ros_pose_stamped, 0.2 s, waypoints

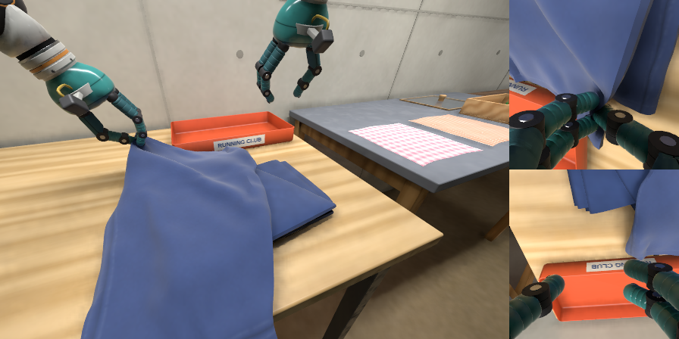R 566 -230 192, 37 0 -93, 1 100 0, 50, tips 0 -34 145, 12 33 146, -12 33 146. L 630 75 107, 21 -41 -89, 0 91 -42, 0, tips 0 8 146, 12 -4 146, -12 -3 147. Base. Head -20 32. Camera 192 -31 264, 80 -29 -53, -34 -94 0
right_pose: {position: {x: 0.5658, y: -0.2302, z: 0.1920}, orientation: {x: 0.003, y: 0.982, z: 0.001, w: 0.190}}
right_gripper: {position: 0.0497}
right_thumb: {thumb_x: 0.0000, thumb_y: -0.0340, thumb_z: 0.1455}
right_index: {index_x: 0.0115, index_y: 0.0328, index_z: 0.1465}
right_middle: {middle_x: -0.0115, middle_y: 0.0328, middle_z: 0.1464}
left_pose: {position: {x: 0.6304, y: 0.0749, z: 0.1070}, orientation: {x: -0.021, y: 0.971, z: -0.214, w: 0.103}}
left_gripper: {position: 0.0000}
left_thumb: {thumb_x: 0.0000, thumb_y: 0.0075, thumb_z: 0.1457}
left_index: {index_x: 0.0115, index_y: -0.0040, index_z: 0.1463}
left_middle: {middle_x: -0.0115, middle_y: -0.0030, middle_z: 0.1473}
base: {forward: 0.0000, left: 0.0000, turn_left: 0.000}
head: {pan: -0.349, tilt: 0.559}

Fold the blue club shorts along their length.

right_pose: {position: {x: 0.5658, y: -0.2301, z: 0.1918}, orientation: {x: 0.003, y: 0.982, z: 0.001, w: 0.190}}
right_thumb: {thumb_x: 0.0000, thumb_y: -0.0340, thumb_z: 0.1454}
right_index: {index_x: 0.0115, index_y: 0.0327, index_z: 0.1464}
right_middle: {middle_x: -0.0115, middle_y: 0.0329, middle_z: 0.1463}
left_pose: {position: {x: 0.6297, y: 0.0847, z: 0.1110}, orientation: {x: -0.020, y: 0.971, z: -0.214, w: 0.103}}
left_thumb: {thumb_x: 0.0000, thumb_y: -0.0232, thumb_z: 0.1247}
left_index: {index_x: 0.0115, index_y: 0.0194, index_z: 0.1329}
left_middle: {middle_x: -0.0115, middle_y: 0.0237, middle_z: 0.1311}
